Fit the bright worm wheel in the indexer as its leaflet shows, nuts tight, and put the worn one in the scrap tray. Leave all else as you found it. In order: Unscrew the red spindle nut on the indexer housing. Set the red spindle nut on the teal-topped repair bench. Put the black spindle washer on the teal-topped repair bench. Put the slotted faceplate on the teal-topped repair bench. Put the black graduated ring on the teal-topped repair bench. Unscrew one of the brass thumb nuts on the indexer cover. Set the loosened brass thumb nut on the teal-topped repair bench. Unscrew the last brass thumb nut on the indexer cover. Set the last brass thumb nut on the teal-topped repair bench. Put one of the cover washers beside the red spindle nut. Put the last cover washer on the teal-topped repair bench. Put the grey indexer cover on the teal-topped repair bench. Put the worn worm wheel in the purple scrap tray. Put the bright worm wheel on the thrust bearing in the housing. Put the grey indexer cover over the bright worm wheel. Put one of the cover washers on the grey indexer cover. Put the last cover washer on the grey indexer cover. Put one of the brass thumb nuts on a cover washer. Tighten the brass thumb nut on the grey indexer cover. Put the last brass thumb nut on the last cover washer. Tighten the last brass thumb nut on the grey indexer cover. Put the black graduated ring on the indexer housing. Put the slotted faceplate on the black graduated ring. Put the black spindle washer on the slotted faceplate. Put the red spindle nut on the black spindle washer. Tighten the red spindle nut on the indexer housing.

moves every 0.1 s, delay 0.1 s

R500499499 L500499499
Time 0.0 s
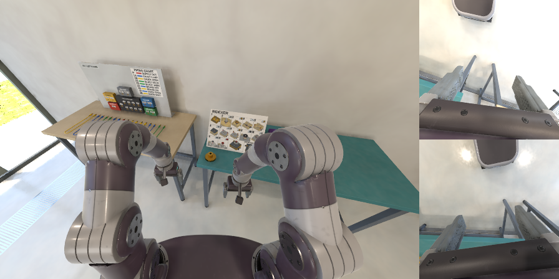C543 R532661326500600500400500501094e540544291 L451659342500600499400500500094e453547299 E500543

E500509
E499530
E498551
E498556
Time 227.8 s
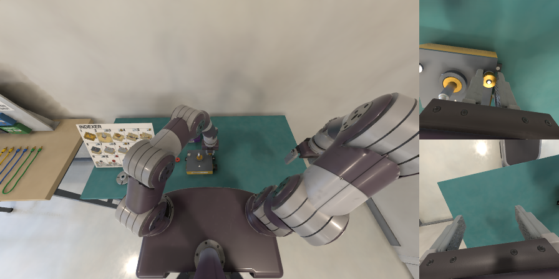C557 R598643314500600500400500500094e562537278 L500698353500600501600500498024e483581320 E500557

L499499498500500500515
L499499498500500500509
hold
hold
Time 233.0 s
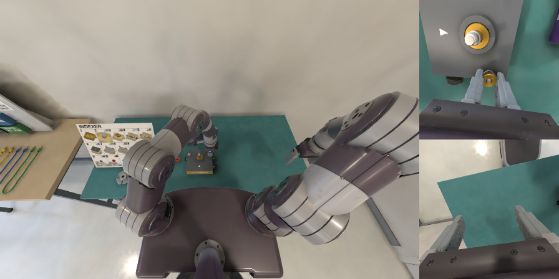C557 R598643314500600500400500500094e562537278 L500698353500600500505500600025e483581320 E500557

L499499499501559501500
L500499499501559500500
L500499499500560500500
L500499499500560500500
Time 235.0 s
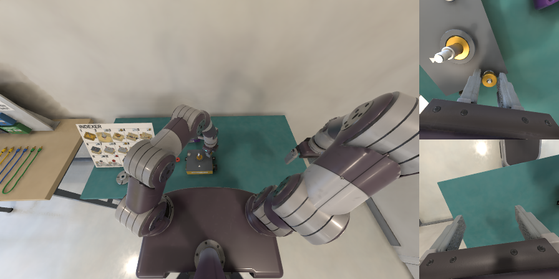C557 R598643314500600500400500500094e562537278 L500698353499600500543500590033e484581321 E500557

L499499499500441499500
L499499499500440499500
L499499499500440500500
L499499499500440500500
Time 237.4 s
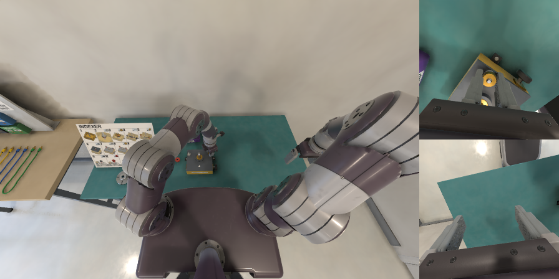C557 R598642314500600500400500500094e562537278 L500698353501600500538500407025e483581320 E500557

L500499499500559501500
L499499499500559500500
L499499499500560500500
L499499498500560500500
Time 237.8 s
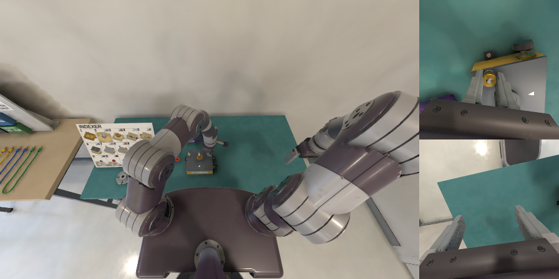C557 R598642314500600500400500500094e562537278 L500698353501600499452500412025e483581321 E500557

L499499498500560500500
L499499498500559500500
L499499499500559500500
L499499499501559500500
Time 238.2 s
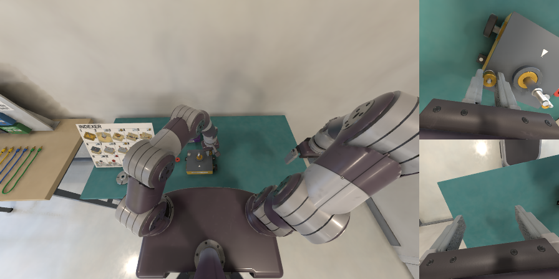C557 R598642314500600500400500500094e562537278 L500698353500600499404500472025e483581320 E500557

L499499499501560500500
L499499499500560501500
L499499499500560501500
L499499499500560500500
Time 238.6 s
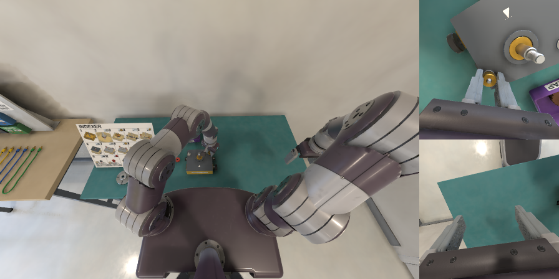C557 R598642314500600500400500500094e562537278 L500698353499600499425500566025e484581321 E500557

L499499499500559500500
L499499499501559500500
L499499499501560500500
L499499499501560501500
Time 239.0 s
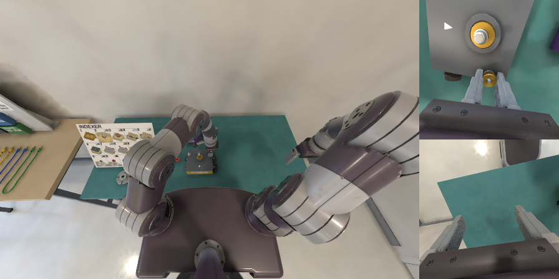C557 R598642314500600500400500500094e562537278 L500698353500600500505500600025e484581321 E500557

L499499499500560501500
L499499499500560500500
L499499499500559500500
L499499499501560500500
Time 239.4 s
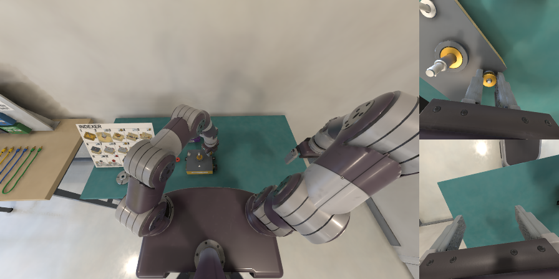C557 R598642314500600500400500500094e562537278 L500698353500600500581500559025e484581321 E500557

L499499499501556500500
L499499499500535500500
L499499499500512500500
hold
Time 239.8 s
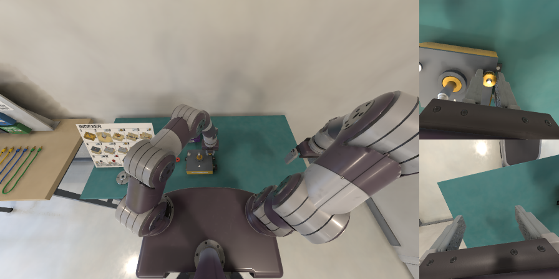C557 R598642314500600500400500500094e562537278 L500698353500600500600500498025e484581321 E500557

hold
L499499499500500500508
hold
hold
hold
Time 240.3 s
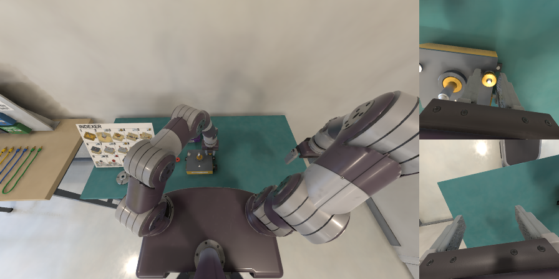C557 R598642314500600500400500500094e562537278 L500698353500600500600500497033e484581321 E500557

L500499499500486500500
L499499499500462500500
L499499499500446499500
L499500499500441499500
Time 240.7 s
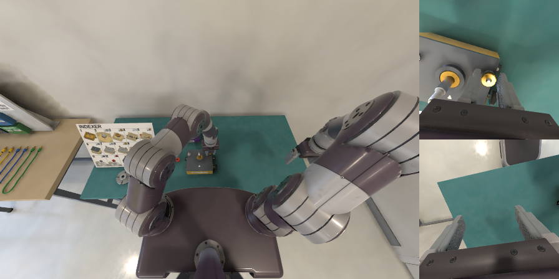C557 R598642314500600500400500500094e562537278 L500698353499600500597500523033e484581321 E500557

L499500499500441500500
L499499498500441500500
L499499498500440500500
L499499499500440500500
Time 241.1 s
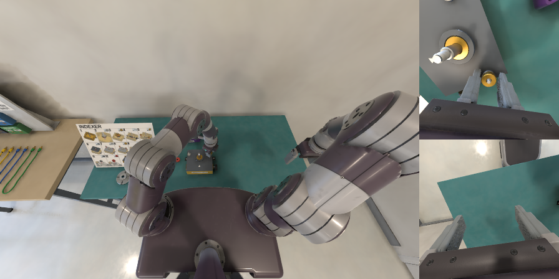C557 R598642314500600500400500500094e562537278 L500698353500600500553500585033e484581321 E500557

L499499499500440500500
L499499499500441500500
L499499499500441499500
L499499498500440499500
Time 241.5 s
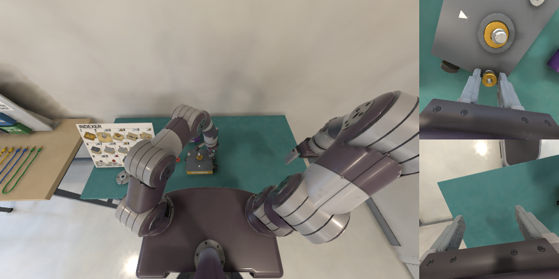C557 R598642314500600500400500500094e562537278 L500698353499600500457500590033e484581321 E500557

L499499498500440499500
Re500499500 L499499499500441500500e498502498
L499499499499441500500
L499499499500440499500
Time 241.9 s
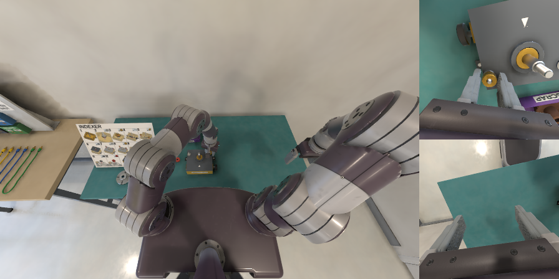C557 R598642314500600500400500500094e562537279 L500698353499600500403500523033e484581321 E500557

L499500499500441499500
L499499499500441499500
L499499499500440500500
L499499499500440500500
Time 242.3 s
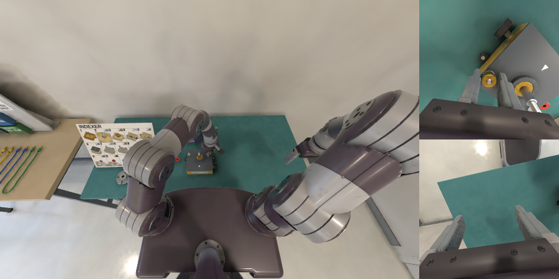C557 R598642314500600500400500500094e562537279 L500698353500600499421500438033e483581321 E500557

L499499499500440499500
L499499499500441499500
L499499499500441500500
L499499499500440500500
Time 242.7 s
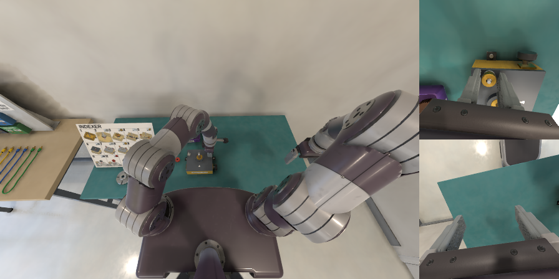C557 R598642314500600500400500500094e562537279 L500698353501600500499500400033e483581321 E500557

L499499499500454500489
L499499499500478500500
hold
hold
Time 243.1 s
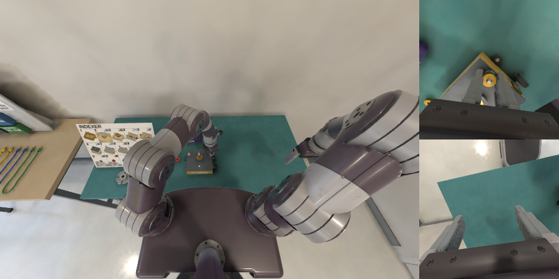C557 R598642314500600500400500500094e562537279 L500698353500600500559500419025e483581321 E500557

L499499499501514500500
L499499499501537500500
L499499499500554500500
L499500498500559500500
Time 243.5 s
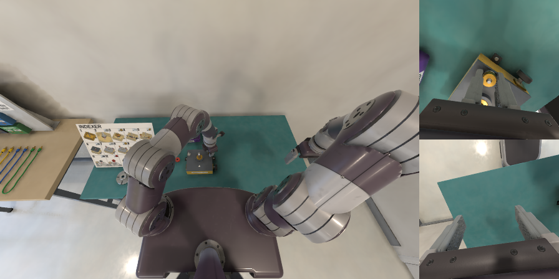C557 R598642314500600500400500500094e562537278 L500698353501600500538500407025e483581321 E500557

L499500498500559500500
L499500499500560500500
L499499499500560500500
L499499499500560501500
